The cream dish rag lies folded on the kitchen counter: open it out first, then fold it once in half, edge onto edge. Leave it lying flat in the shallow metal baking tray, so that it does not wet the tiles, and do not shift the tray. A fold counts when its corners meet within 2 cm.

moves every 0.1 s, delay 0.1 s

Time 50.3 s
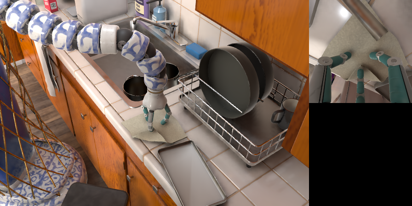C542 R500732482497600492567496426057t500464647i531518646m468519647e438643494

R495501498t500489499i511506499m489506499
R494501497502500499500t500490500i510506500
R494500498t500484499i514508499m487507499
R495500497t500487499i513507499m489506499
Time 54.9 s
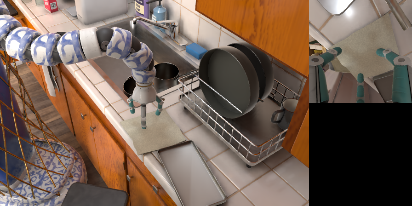C542 R491723482501600496584497446086t500444646i542524647m458524647e425644477

R494501507499487500500t500508500i496498500m504498500
R494501508499488500500t500510500i496498500m504498500
R495501509500488500500t500501500
R495501509500488500500t500506500i489494498m511494498
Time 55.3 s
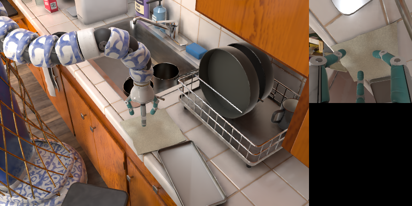C542 R489723484501600495591497460068t500455646i535521647m465520647e423645477

R496501509500488500500t500505500i499499500m501499500
R496501510500488500500t500505500
R497502510500488500500t500503500
R497502510500488500500
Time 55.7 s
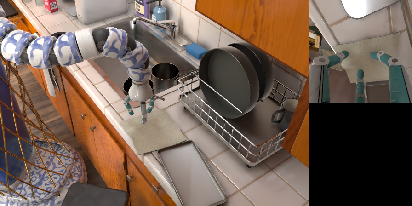C542 R488724486501600495596497473061t500459647i533519647m468518646e422646477

R498502510500489500500m499501500
R498503510500491500500
R499504511500493500500
R500504511499495500500
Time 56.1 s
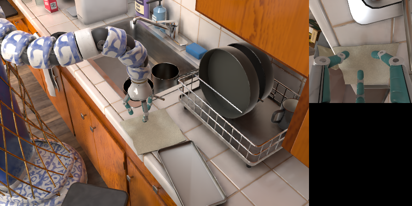C542 R487725490502600496599497486062t500461647i534519647m466519647e422648479

R500504510499497500500
R500505509500498500500
R500507508500498500500
R500509507
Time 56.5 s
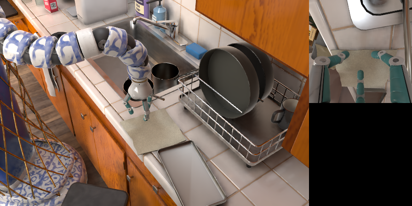C542 R488727493502600495599498490062t500461647i534519647m466519647e422649481

R501509506
R501509505
R501507505
R500504504
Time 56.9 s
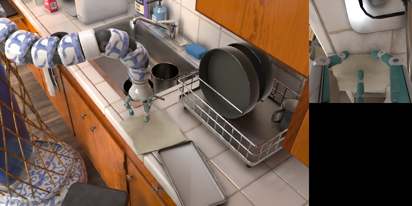C542 R488731494502600495600498491062t500461647i534519647m466519647e423651483

hold
hold
hold
R499500501
R499502501
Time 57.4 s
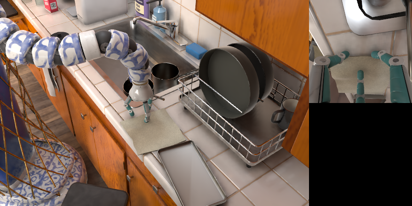C542 R488732495502600495600498491062t500461647i534519647m466519647e423651484

R500504501
R500505502
R499505501
R499499501
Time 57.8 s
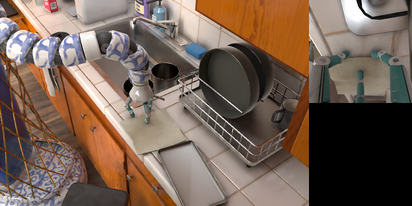C542 R489733495502600495600497491062t500461647i533519646m466519646e423652484

hold
Ri501501500
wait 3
Rt500502500i498499500m502499500
Rt500505500i496498500m504498500
hold
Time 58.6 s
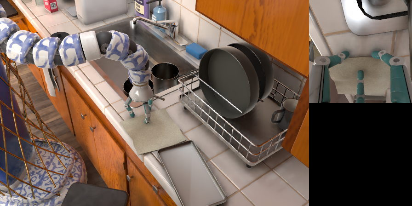C542 R488733495502600495600497491061t500462647i533519646m467519646e423652484

Rt500505500i496497500m504498500
Rt500505500i496497500m504497500
Rt500505500i496498500
Rt500505500i496498500m504498500
